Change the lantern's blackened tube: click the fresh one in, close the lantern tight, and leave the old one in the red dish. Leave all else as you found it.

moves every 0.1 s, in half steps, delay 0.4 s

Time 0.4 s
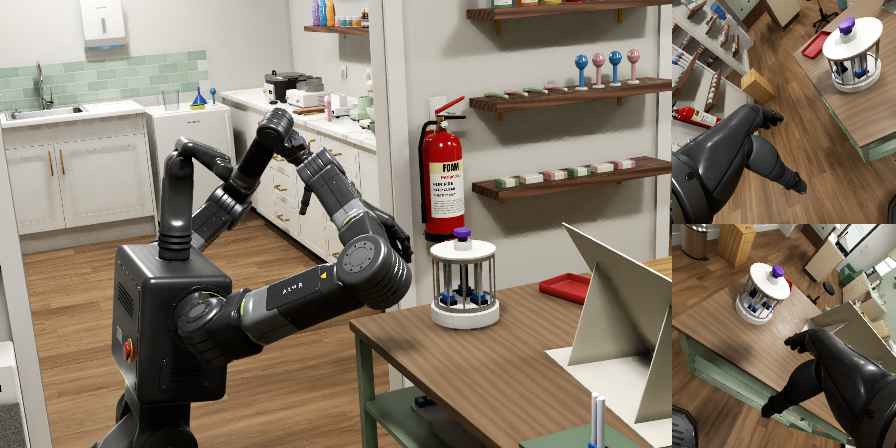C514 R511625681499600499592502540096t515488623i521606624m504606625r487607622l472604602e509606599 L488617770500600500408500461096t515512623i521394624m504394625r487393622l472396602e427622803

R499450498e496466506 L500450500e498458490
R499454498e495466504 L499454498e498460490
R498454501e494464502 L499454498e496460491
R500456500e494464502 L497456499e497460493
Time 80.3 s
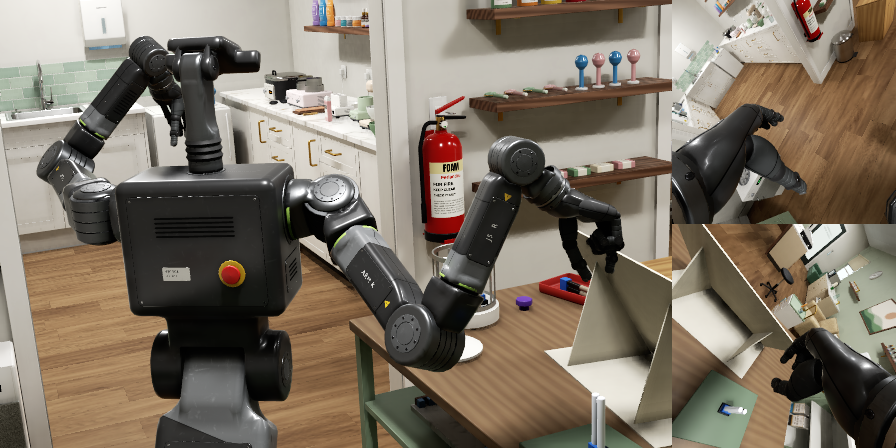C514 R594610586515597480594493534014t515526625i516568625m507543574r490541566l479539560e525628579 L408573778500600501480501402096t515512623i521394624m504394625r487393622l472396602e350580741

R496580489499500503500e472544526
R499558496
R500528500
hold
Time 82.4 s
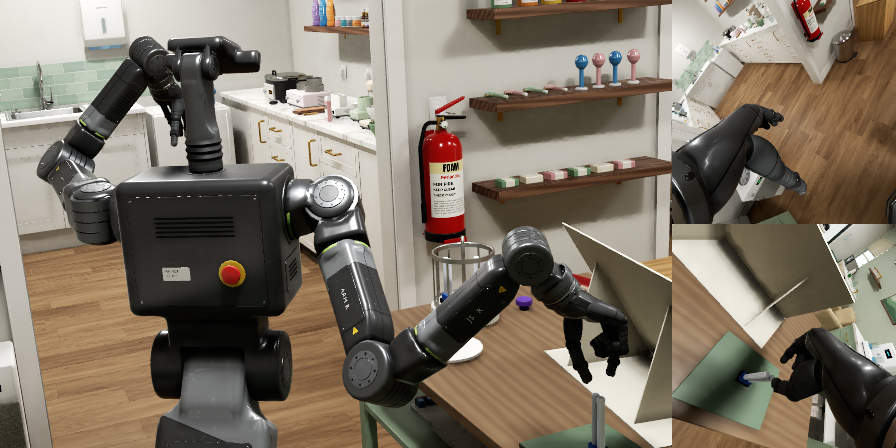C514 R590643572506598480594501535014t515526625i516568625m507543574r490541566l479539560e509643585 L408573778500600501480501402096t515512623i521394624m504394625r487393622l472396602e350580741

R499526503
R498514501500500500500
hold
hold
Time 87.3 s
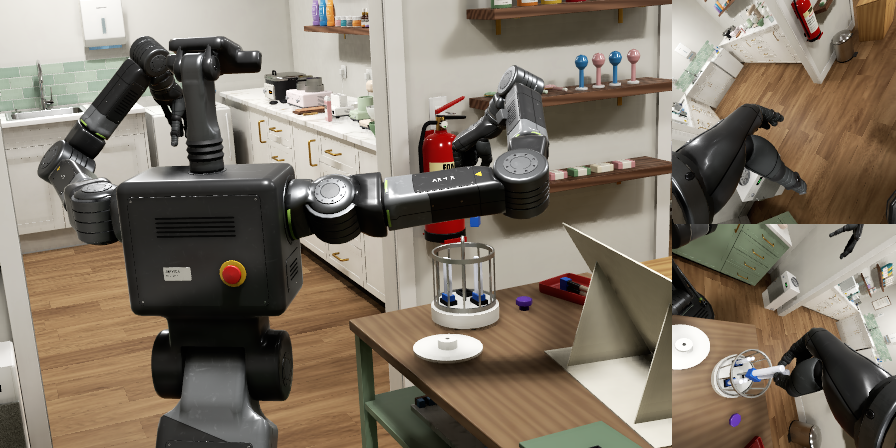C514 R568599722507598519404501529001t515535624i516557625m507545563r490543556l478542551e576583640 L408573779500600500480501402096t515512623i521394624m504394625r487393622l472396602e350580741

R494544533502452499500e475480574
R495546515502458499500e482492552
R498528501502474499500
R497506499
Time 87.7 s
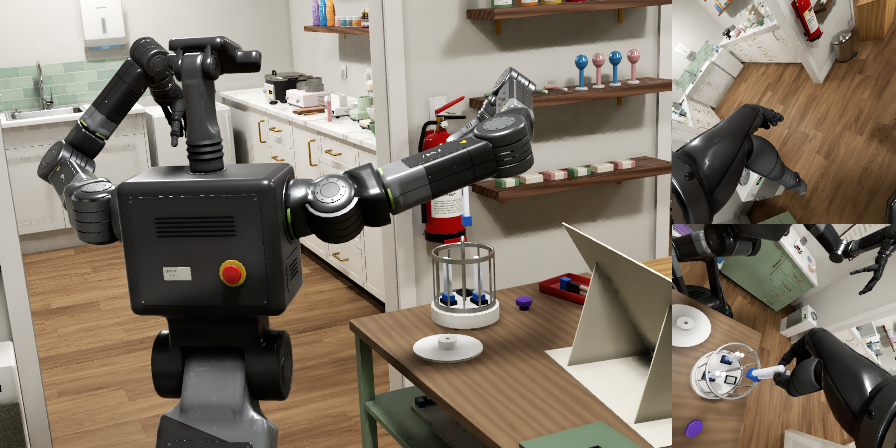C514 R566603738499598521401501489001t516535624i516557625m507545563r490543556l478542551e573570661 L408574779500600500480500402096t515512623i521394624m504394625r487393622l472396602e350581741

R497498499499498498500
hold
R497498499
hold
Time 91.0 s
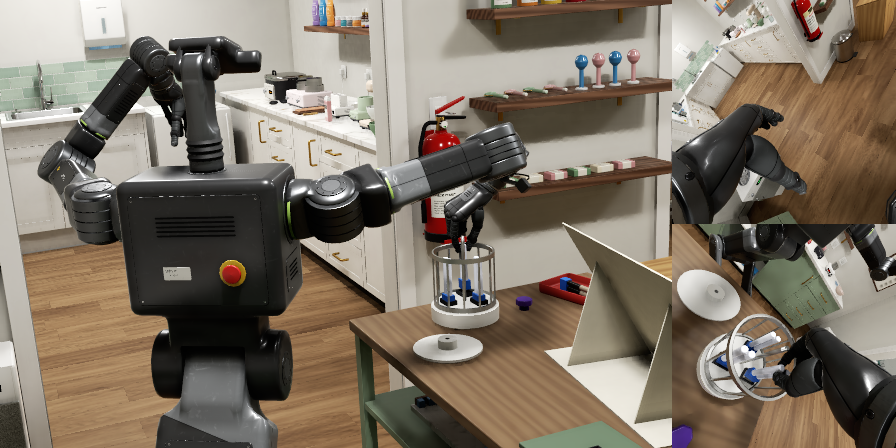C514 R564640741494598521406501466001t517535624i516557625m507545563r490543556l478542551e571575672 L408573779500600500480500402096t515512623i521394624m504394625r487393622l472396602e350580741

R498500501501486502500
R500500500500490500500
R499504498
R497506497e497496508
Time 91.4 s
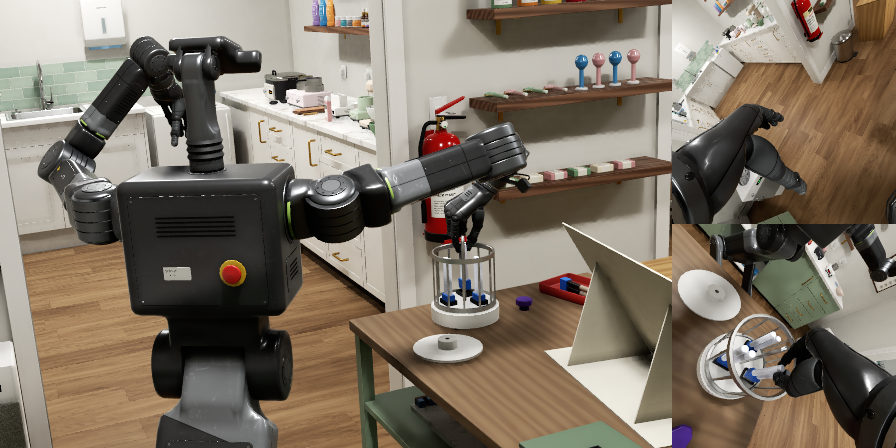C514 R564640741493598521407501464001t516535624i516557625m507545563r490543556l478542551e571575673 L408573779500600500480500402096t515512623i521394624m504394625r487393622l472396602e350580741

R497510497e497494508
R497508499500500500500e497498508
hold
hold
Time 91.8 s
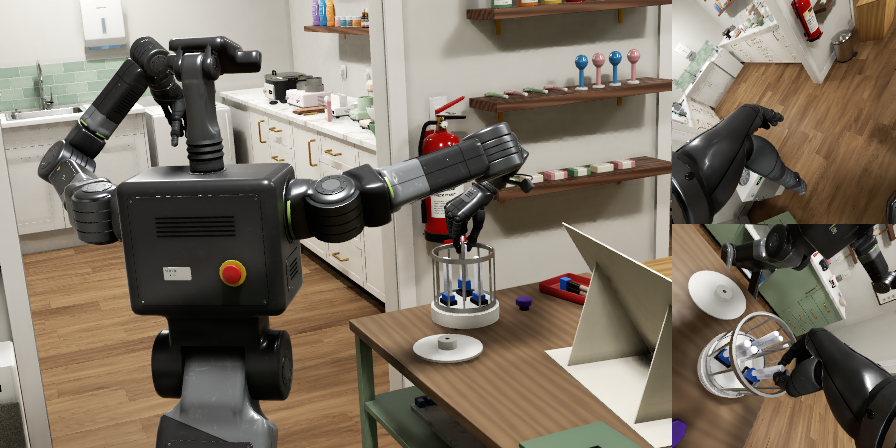C514 R565641741491598520410500457001t516535624i516557625m507545563r490543556l478542551e570575675 L408574779500600500480500402096t515512623i521394624m504394625r487393622l472396602e350580741

hold
R497498497
hold
R497502499
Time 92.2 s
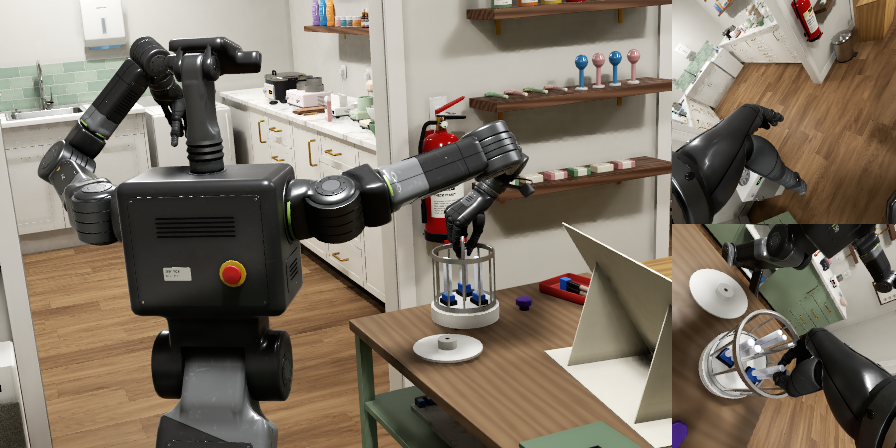C514 R565643741491598520410500457001t516535624i516557625m507545563r490543556l478542551e569575676 L408574779500600500480500402096t515512623i521394624m504394625r487393622l472396602e350581741

R499506498
R499506498
R497504499e498496505
R497504499e498496505
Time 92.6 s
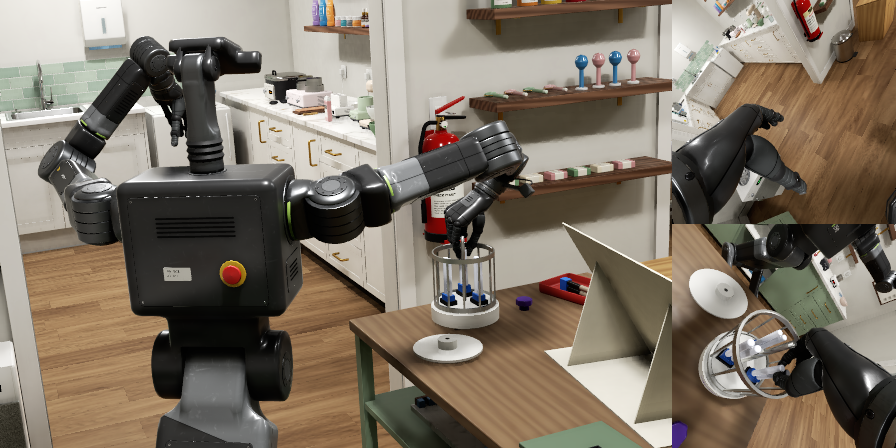C514 R564643741491598520410500457001t516535624i516557625m507545563r490543556l478542551e569575676 L408573779500600500480500402096t515512623i521394624m504394625r487393622l472396602e350580741

Re497498503
hold
hold
hold
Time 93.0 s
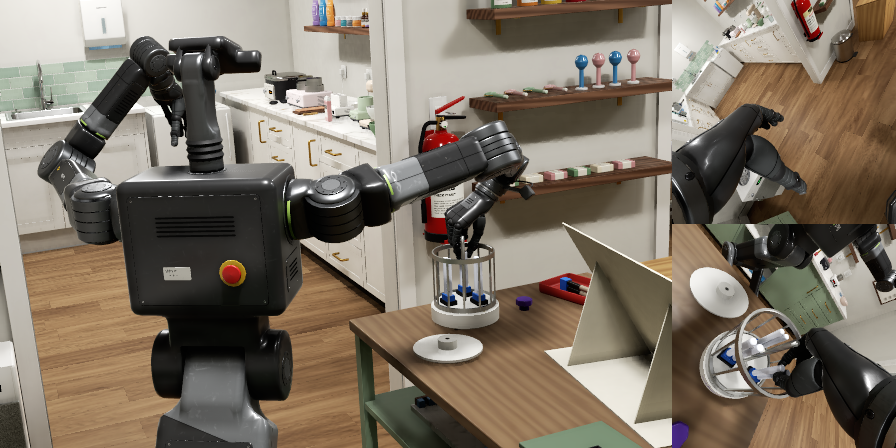C514 R565644741491598520410500457001t516535624i516557625m507545563r490543556l478542551e569575677 L408573779500600500480500402096t515512623i521394624m504394625r487393622l472396602e350580741

hold
R497500497t499509498i501490497
R497498497t500506499i501492498
R497494499t500505499i501494499m500499501r500500501
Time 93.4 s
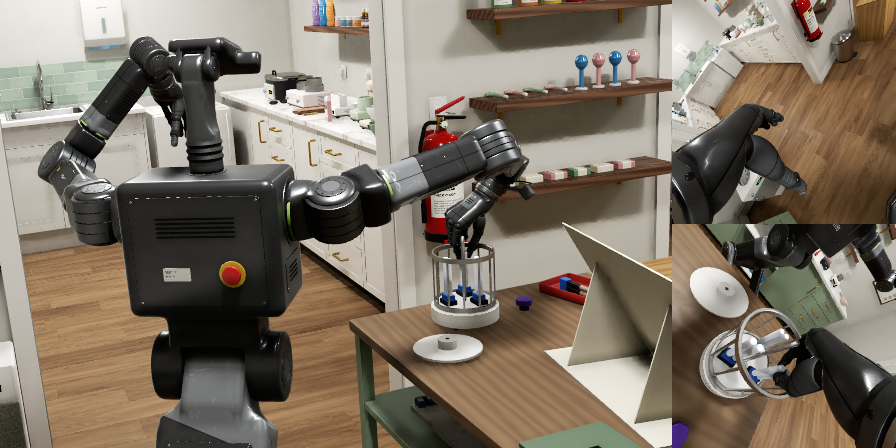C514 R565644741491598520410500457001t516535624i516557625m507545563r490543556l478542551e569575677 L408573779500600500480500402096t515512623i521394624m504394625r487393622l472396602e350581741

R497490499t500504499i501496499m500499502r500499502l501500502
R497488499t499504499m499499503r500499503l501499503
R496488500t499503499i500497499m499500504r500499503
Rm500500504r500499503l500499502
Rt499502499i500497499m500500503r500499503l500499502
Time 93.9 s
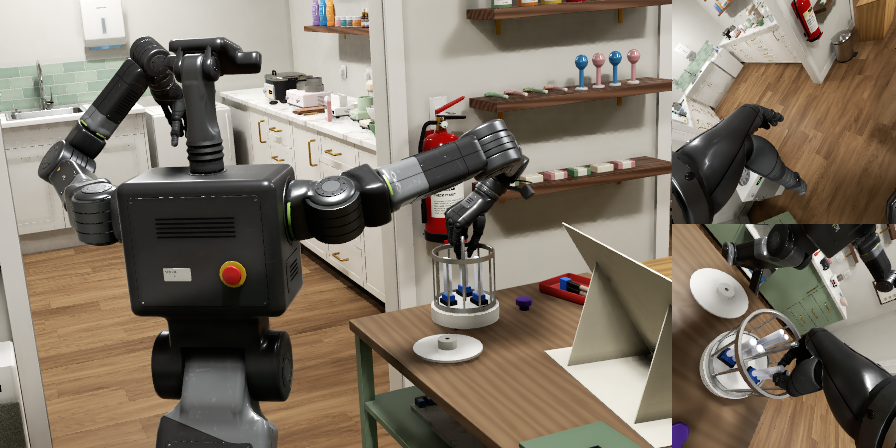C514 R565644741491598520410500457002t516534625i516557626m507545563r490543556l478542551e569574677 L408574779500600500480500402096t515512623i521394624m504394625r487393622l472396602e350581741

R497494499m500499503l500499502
Ri500498499r500500502l500500502
hold
Rm500500501r500500501
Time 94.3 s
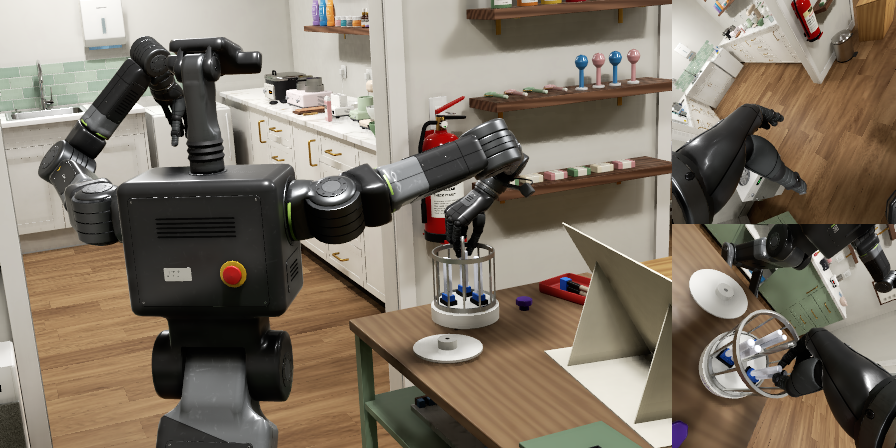C514 R565643741491598520410500457003t516533625i516557626m506544569r490541561l479540555e569574677 L408573779500600500480500402096t515512623i521394624m504394625r487393622l472396602e350581741

Rt499502500
Rt500501500i500499500
Rt500499500i500501500m500500499
R497496497500498500500t500498500i500501500r500500499
R497494497t500498500i500502500
R497484499500500500500t500497500i499503500
R499470498t500496500i499507500m500500501r500500501
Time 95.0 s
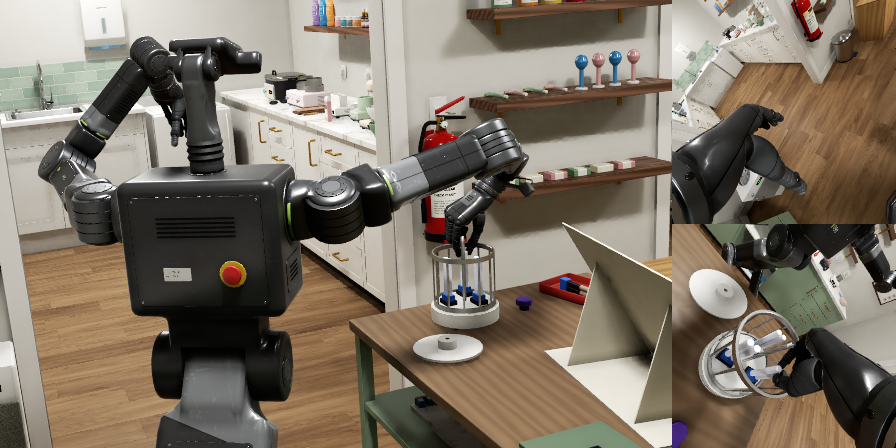C514 R565643741491598520410500457003t516533625i516558626m506543571r490541563l478540557e569574677 L408573779500600500480500402096t515512623i521394624m504394625r487393622l472396602e350581741

R499454498t499498500m500500502r500500502l500500501
R497442499m500500502
R497434499i500501500m500500502r500500502l500500501
R497434499m500500502r500500502l500500501
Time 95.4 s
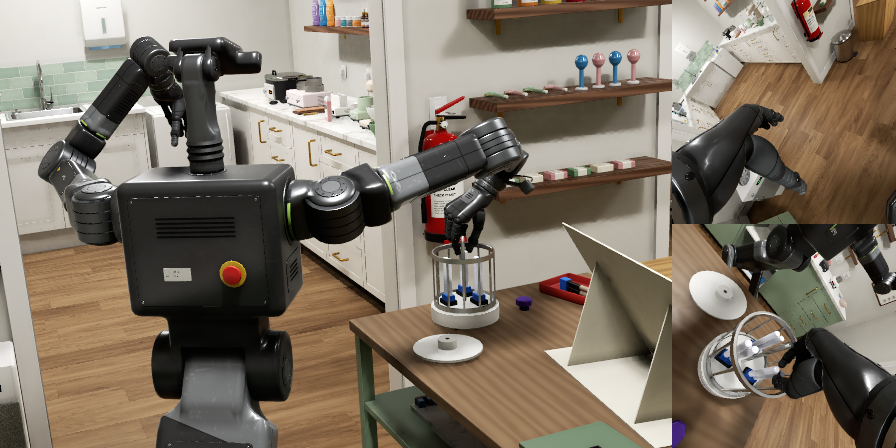C514 R565640741490598520410500456008t516529625i515561626m506543571r490541562l478540557e569573676 L408574779500600500480500402096t515512623i521394624m504394625r487393622l472396602e350581741

R497456499l501499502
hold
hold
hold
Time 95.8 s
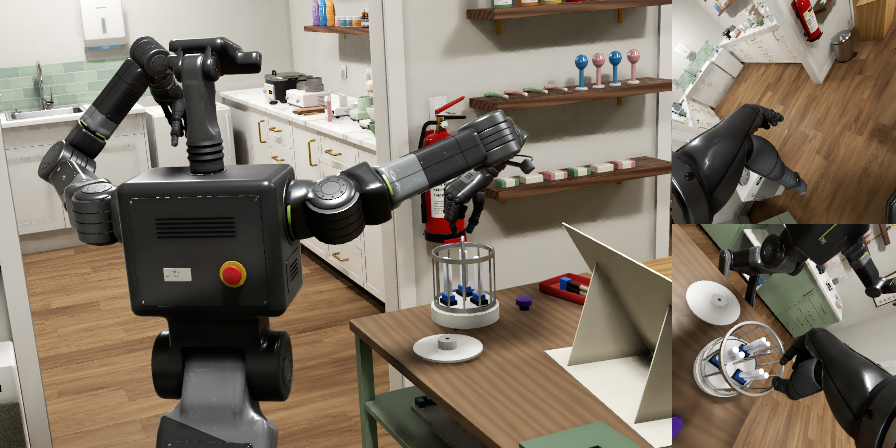C514 R565627741490598520410500456011t515528625i515565626m506543573r490541565l478540558e568568675 L408573779500600500480500402096t515512623i521394624m504394625r487393622l472396602e350581741

hold
hold
Rt500496500i500506501m500500504
Rt500484502i501519502m499504521
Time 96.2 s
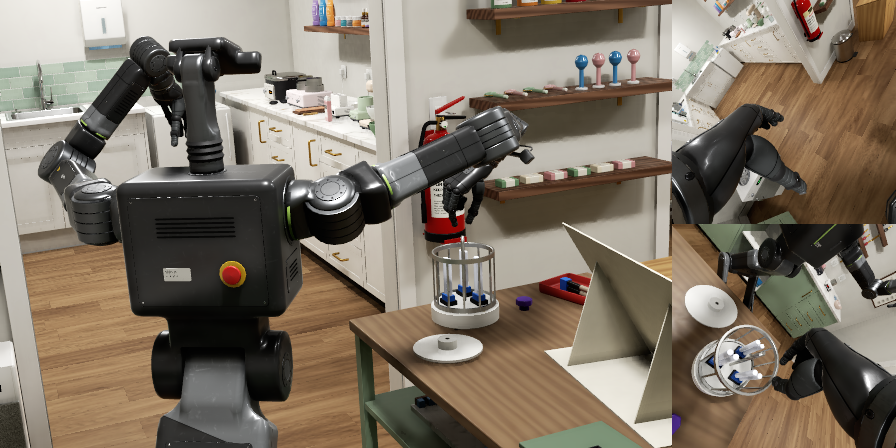C514 R565625741490598520410500457011t515528625i515565626m506543574r490541566l479539560e568568675 L408574779500600500480500402096t515512623i521394624m504394625r487393622l472396602e350581741

Rt500470501i504530501m498525542
Rt500466498i506531498m499554544
Rt500476496i506521496m500552526
Ri505510497m502537507
Rm502516500
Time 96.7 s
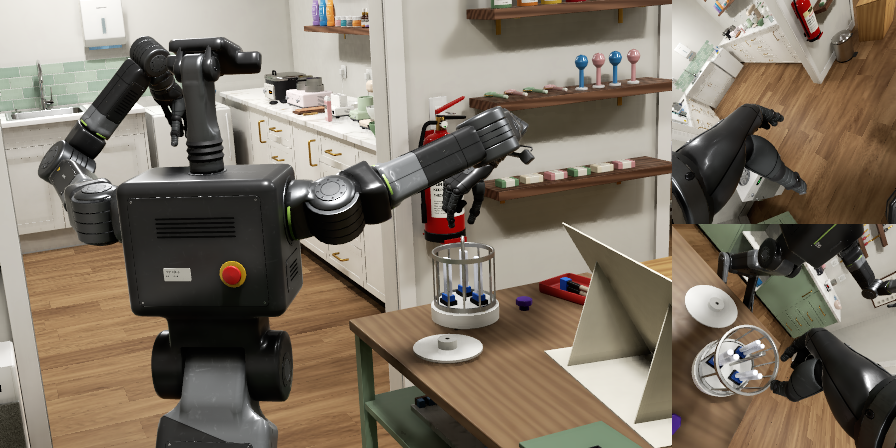C514 R565625741490598520410500457029t515518626i516579628m506544589r490541566l479539560e568568675 L408573779500600500480500402096t515512623i521394624m504394625r487393622l472396602e350581741

hold
hold
hold
R490486476499504498500t500510502i500496500m500495500
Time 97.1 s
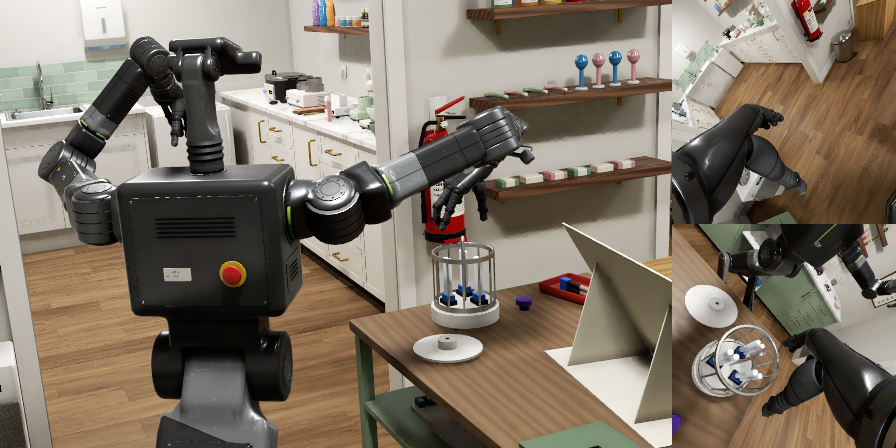C514 R565625741490598520410500457096t515488623i523602625m506604626r490541566l479539560e568568675 L408573779500600500480500402096t515512623i521394624m504394625r487393622l472396602e350581741

R483476451497508499500t500516502i500491500m500489500
R476478422495512498500t500515501i500492500m500489500
R468492403494514496500t500510500i500495499m500489500
R465506395492516497500t500502500i500493499m500489500
R466516397491518499500t500503500m500495500
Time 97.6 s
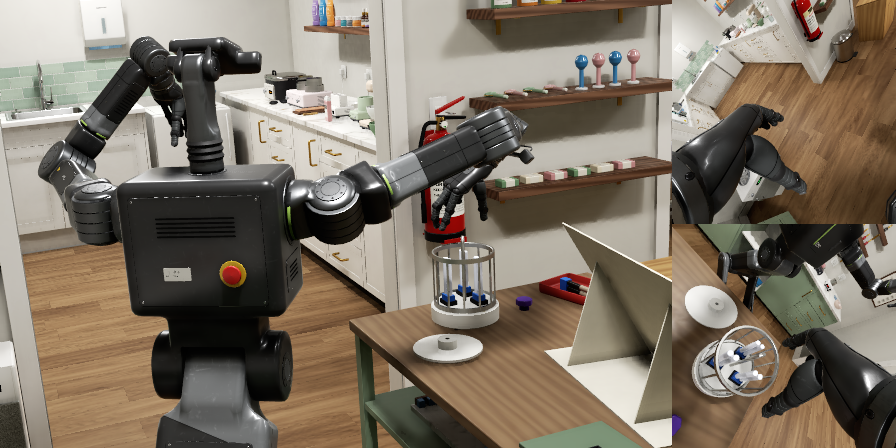C514 R564624740491598519409500457096t515490624i523600626m507605626r490541566l479539560e569567673 L408574779500600500480500402096t515512623i521394624m504394625r487393622l472396602e350581741

R467528401490518497500i500498500m500496500
R467540405490520497500i500498500
R471554415488520498500
R474566422488520498500t501511500i500493500m500494499r500500498l500500498e477616432
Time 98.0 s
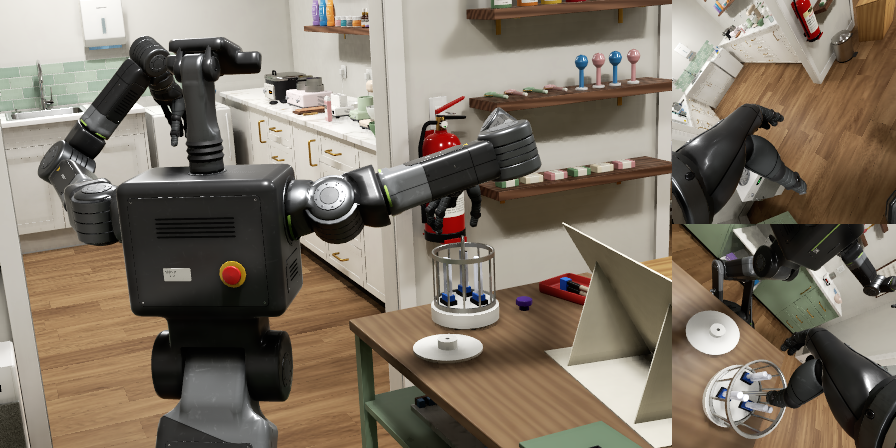C514 R558623721495599517406501467069t515506625i523590626m507590626r490541566l479539560e575572650 L408573779500600500480500402096t515512623i521394624m504394625r487393622l472396602e350581741

R479580435488520498500t500500499i501500500m500499500r500499500l499500500
R482590449489518500500l500500501
R487598467491516499500r500500501l500500501
R490600480493514498500t500498500i500501500
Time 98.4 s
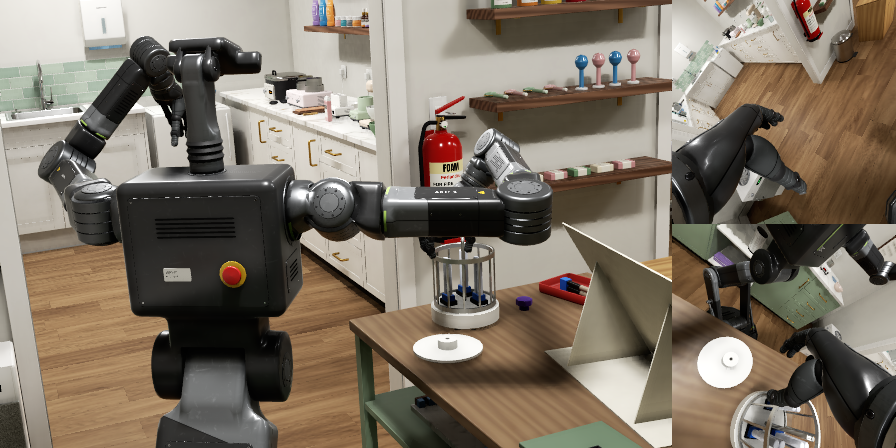C514 R552631701499599511402501481063t515508625i523585626m507586626r490541566l479539560e575597631 L408573779500600500480500402096t515512623i521394624m504394625r487393622l472396602e350581741

R494582491496510500500e486516482
R497562497
R499534498
R498512501
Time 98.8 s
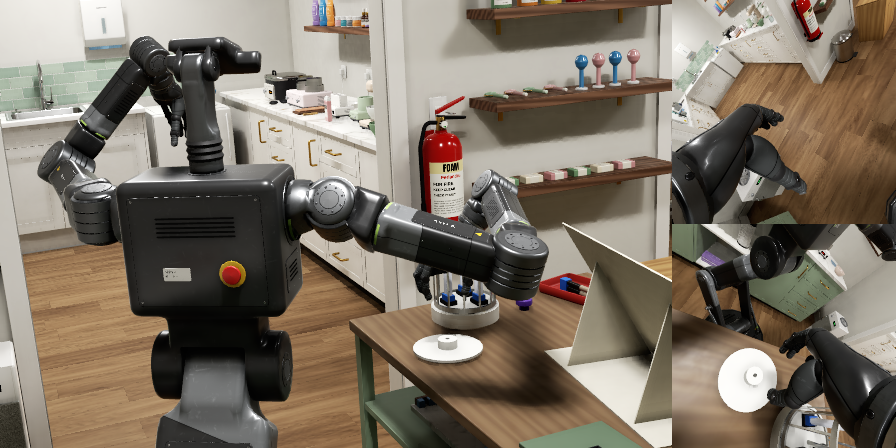C514 R548651689501600503400501494061t515508624i524585626m507585626r490540566l479539560e568615619 L408573779500600500480500402096t515512623i521394624m504394625r487393622l472396602e350581741

R498500501
R497498499499500498500
hold
hold
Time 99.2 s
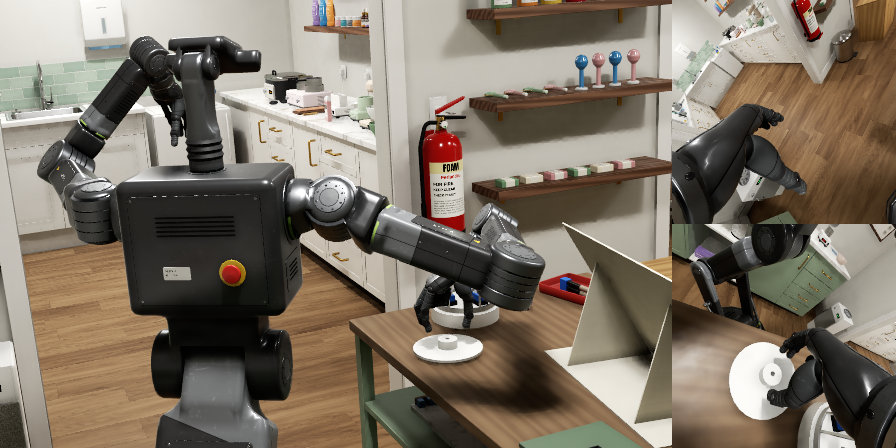C514 R548665688501600501400501499062t515508624i524585626m507585626r490540566l479539560e566617617 L408573779500600500480500402096t515512623i521394624m504394625r487393622l472396602e350580741

hold
hold
hold
R501498502
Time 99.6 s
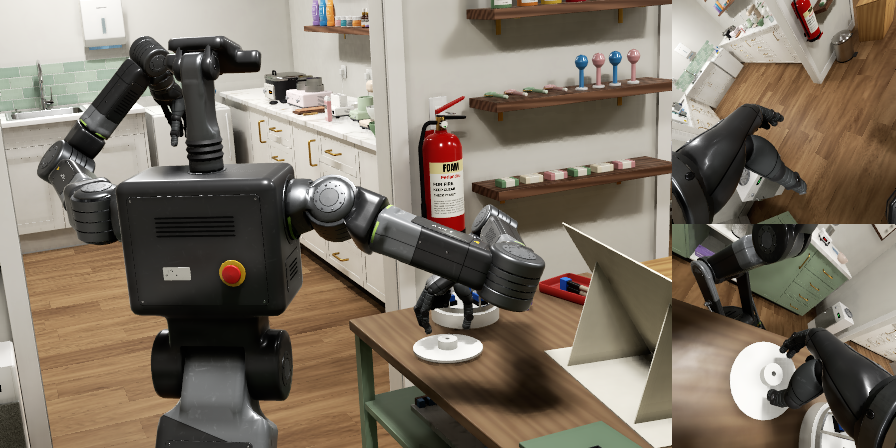C514 R548665687502600501400502499062t515508624i524585626m507585626r490540566l479539560e566617616 L408573779500600500480500402096t515512623i521394624m504394625r487393622l472396602e350580741

hold
R499498503
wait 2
R498514501t500504501i500498500m500497500
R498532501t500506501i500496500m500495500
R498536501t500505500i500496500
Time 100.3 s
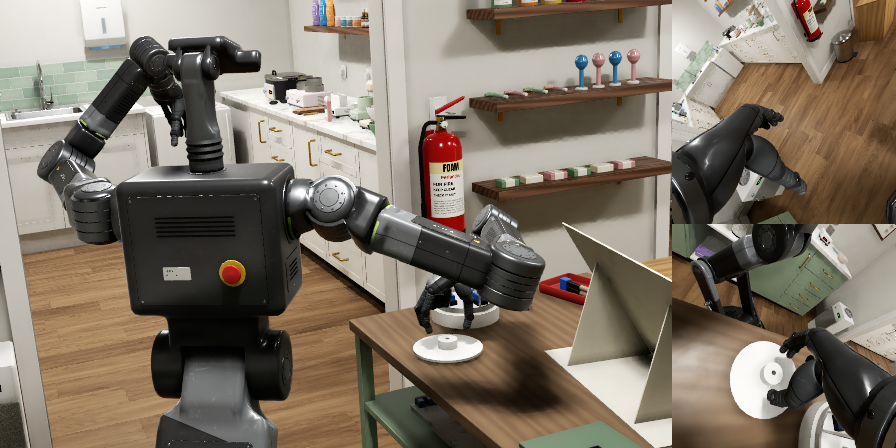C514 R548665688502600501400502499062t515508624i524585626m507585626r490540566l479539560e567617617 L408573779500600500480501402096t515512623i521394624m504394625r487393622l472396602e350580741

R498532501i500496500
R498518501t500506499i499496499m500496499l500500499
Rt500501500i500498500m500499500l501500500
hold
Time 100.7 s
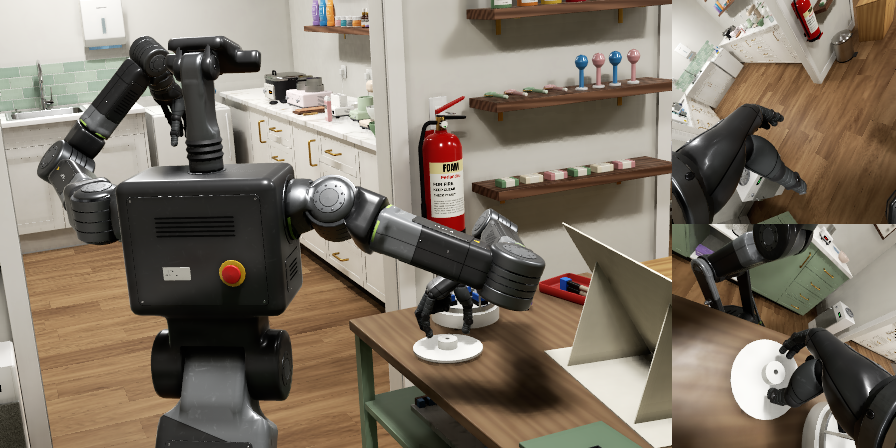C514 R548669688502600501400502499057t515511625i524583626m507582626r490540566l479539560e566618617 L408573779500600500480501402096t515512623i521394624m504394625r487393622l472396602e350580741

Rt500498500
Rt500502500i500497500m500497500
Rt500508500i500491500m500491500
Rt500504500i500498500m500498500
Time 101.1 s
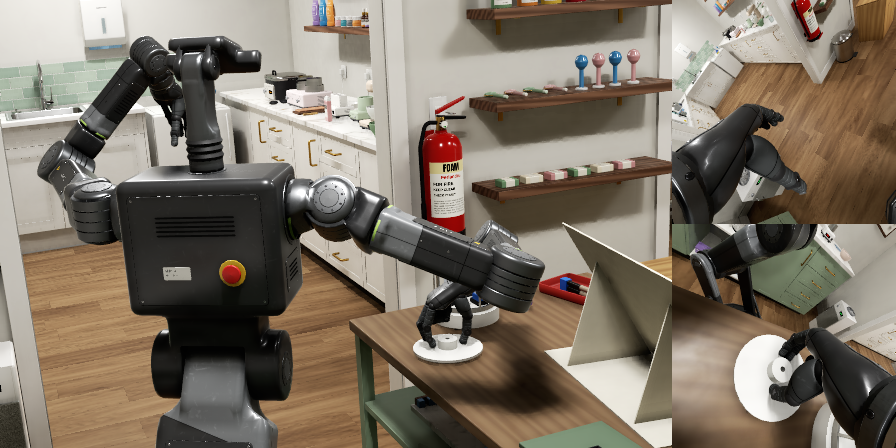C514 R548673688502600501400502499048t515516624i524579625m507578625r490540566l479539559e566618617 L408573779500600500480500402096t515512623i521394624m504394625r487393622l472396602e350580741

Rt501517497i499492499m499492498r500500498l500500498
Rt500503500i500495500m500495500r500500501l499500500
Rt500505499i500496499m500496499r500500501
Rt502520494i499489497m500490496r500500498l500501499
Rt504536487i498483495m499484494l501500497
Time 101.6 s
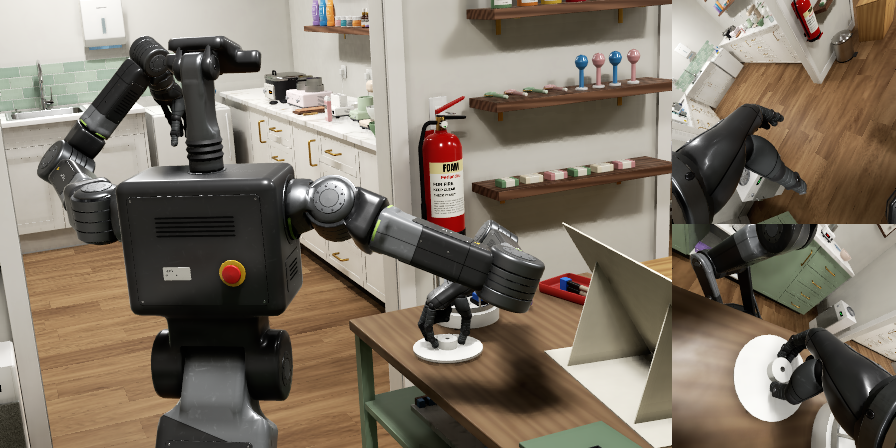C514 R548673688502600501400502499038t515520624i524574626m507574626r490540566l479539560e566618617 L408573779500600500480500402096t515512623i521394624m504394625r487393622l472396602e350580741

Rt504536486i498483495m499483494r500500497l501501497
Rt503536486i498481495m499481493r500500497l501500498
R498494501t503534487m500482494r500500497l500500498
R498476501t503532488i498483495m500483494r500500497l500500498
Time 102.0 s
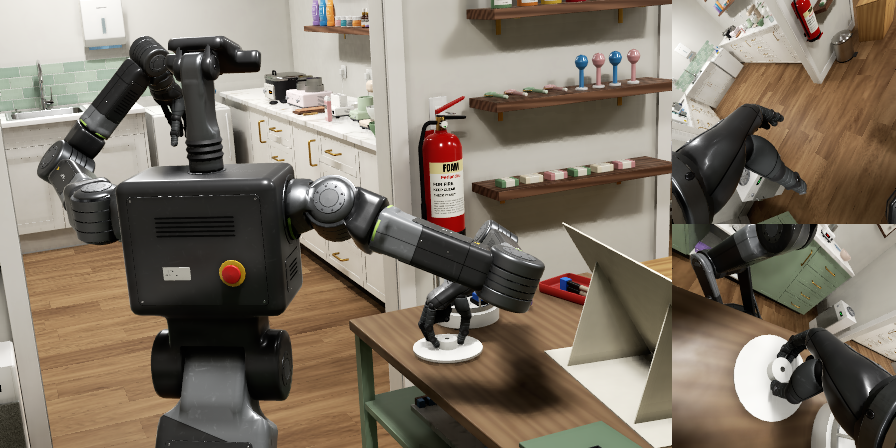C514 R548673688502600501400502499033t515523624i524571625m506571625r490540566l478539559e566618617 L408573779500600500480500402096t515512623i521394624m504394625r487393622l472396602e350580741

R498456501500498500500t503528491i498486496m500485495r500500497l500500498
R498432501500496500500t502524493i498488497m500487496l500501498
R499414503500494500500t502521494i498489497m500489496r500501497l500501498
R498402505500492500500t502519495i498491498m499490497l500501498e517470517
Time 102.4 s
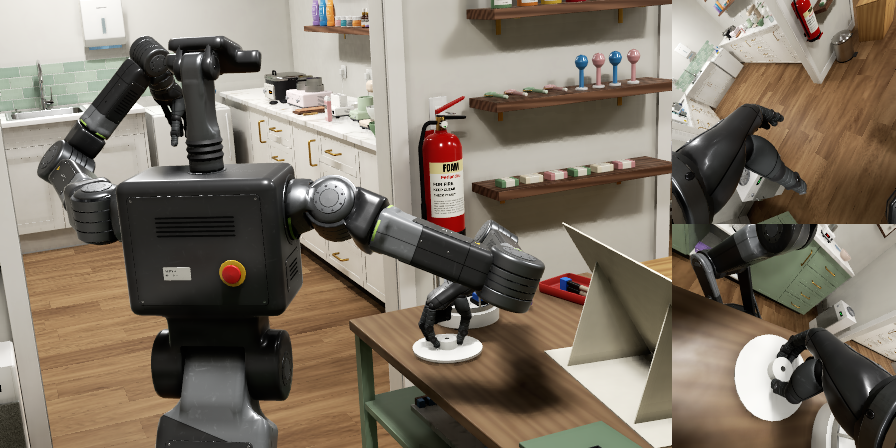C514 R548673688502600501400502499031t515524624i525570625m506571625r490540561l479540555e566618617 L408573779500600500480500402096t515512623i521394624m504394625r487393622l472396602e350580741

R497396508498490501500t502517496i498492498m499491497
R500394511498488501500r500501499l500501499
R504392516500486500500t502519495i499491498
R507396523500486500500t502523494i499489498m500489497r499502499
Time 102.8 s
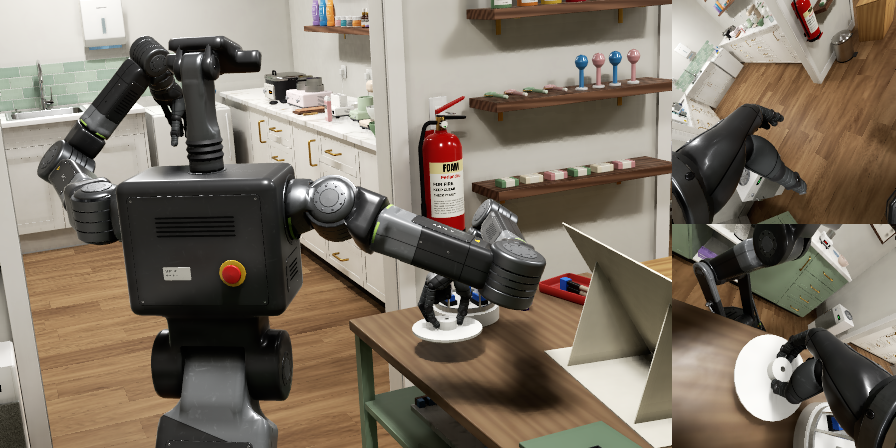C514 R548660688501600501400501496032t515524624i524570625m507571625r490540558l479540553e567616618 L408573779500600500480500402096t515512623i521394624m504394625r487393622l472396602e350580741

R511400532500486500500t502525493i499488497m500488496
R515414550498486501500t502525492
R521428565497486499500t502524493
R525456580499488498500t501523493
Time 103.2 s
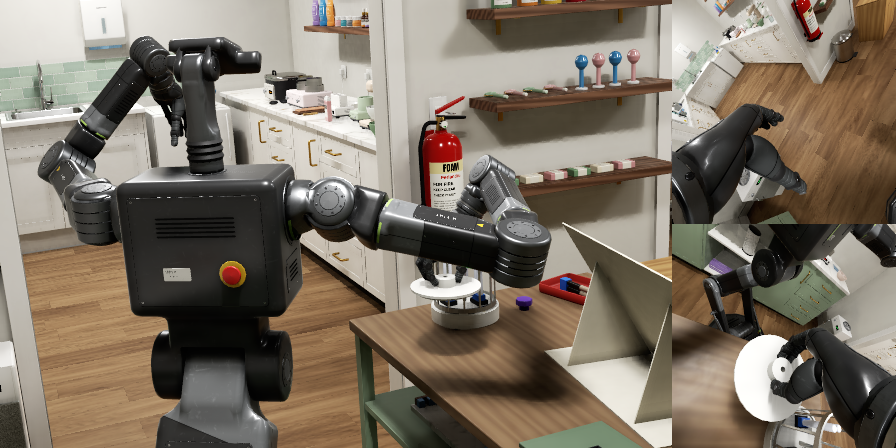C514 R549638690501600501401501488032t515523624i524570625m506571625r490542556l478542551e572608624 L408573779500600500480501402096t515512623i521394624m504394625r487393622l472396602e350580741

R528482592502488499500e488394591
R533494599502488499500t502522494i498489497m500489496e481416604
R532498597500488500500
R527504590502490499500t502521494
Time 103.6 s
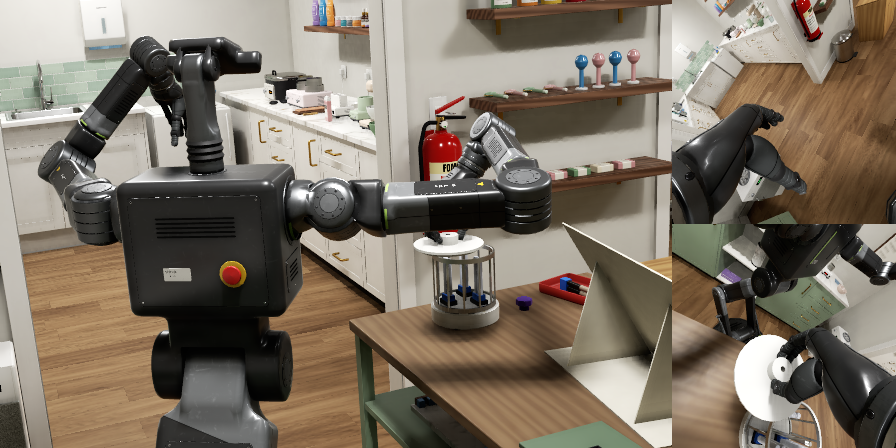C514 R553620701501600501403501477032t515524624i524570625m506571625r490543556l478542551e576586637 L408573779500600501480501402096t515512623i521394624m504394625r487393622l472396602e350580741

R523510579502492499500
R515520548
R507528517
R501520497
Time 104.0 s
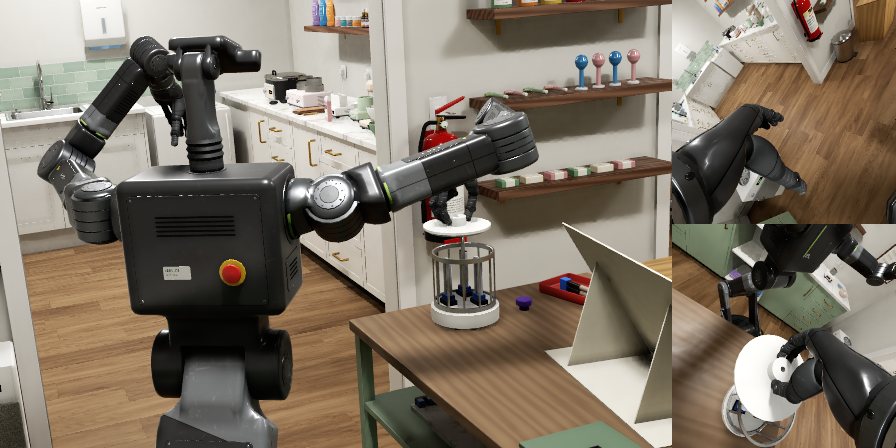C514 R560617721500600500405501469032t515524624i524570625m506571625r490543556l478542551e572566658 L408573779500600500480501402096t515512623i521394624m504394625r487393622l472396602e350580741

hold
R499498496502498499500
hold
hold
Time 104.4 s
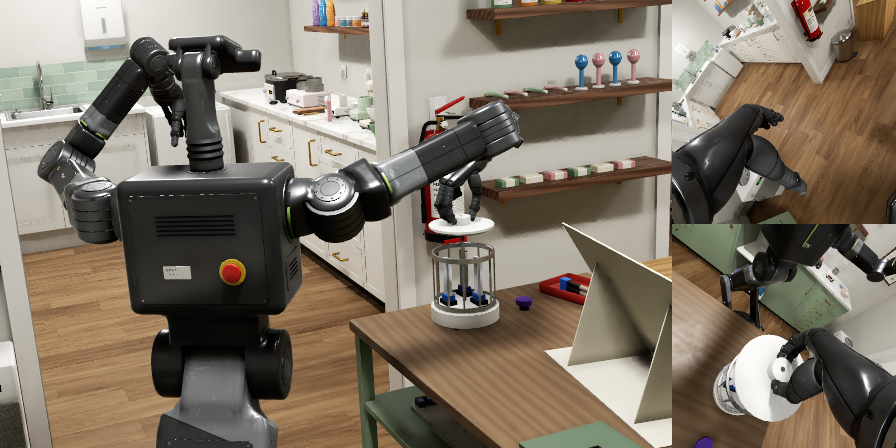C514 R563622733500600501406501465032t515523624i524570625m506571625r490543556l478542551e568565672 L408574779500600500480500402096t515512623i521394624m504394625r487393622l472396602e350580741

R497498499
hold
hold
hold
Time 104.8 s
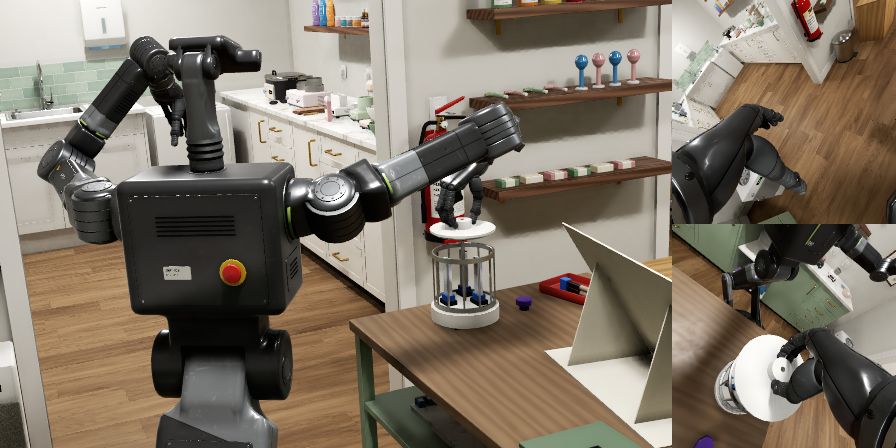C514 R564623733501600502407501464032t515523624i524570625m506571625r490543556l478542551e568565672 L408573779500600500480500402096t515512623i521394624m504394625r487393622l472396602e350580741

hold
hold
hold
R497496497
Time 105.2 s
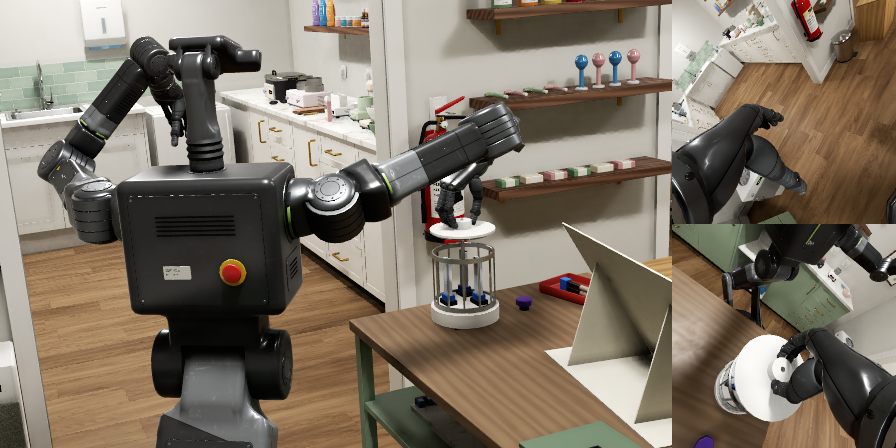C514 R564623733501600501407501465032t515523624i524570625m506571625r490543556l478542551e568565672 L408573779500600500480500402096t515512623i521394624m504394625r487393622l472396602e350580741

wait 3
R497498497
R497500497
R497502497
R497504497
R497506497t503522494
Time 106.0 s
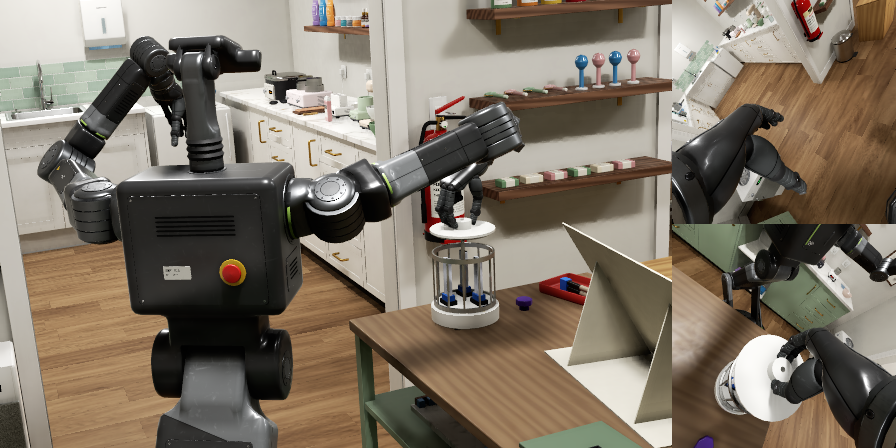C514 R564623732501600501407501465032t515523624i524570625m506571625r490543556l478542551e569565672 L408573779500600500480500402096t515512623i521394624m504394625r487393622l472396602e350580741

R499508498
R499506498
R497504499
R497502497
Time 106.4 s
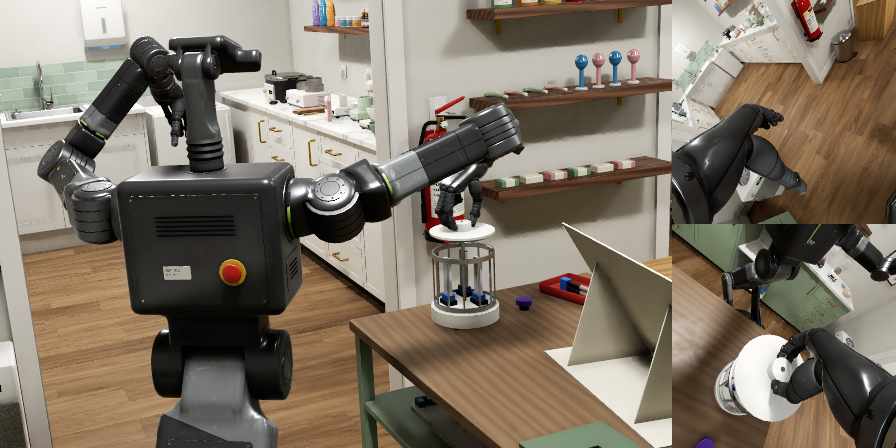C514 R563624732501600501406501465032t515523624i524570625m506571625r490543556l478542551e569566671 L408573779500600500480500402096t515512623i521394624m504394625r487393622l472396602e350580741

hold
hold
hold
R497514499
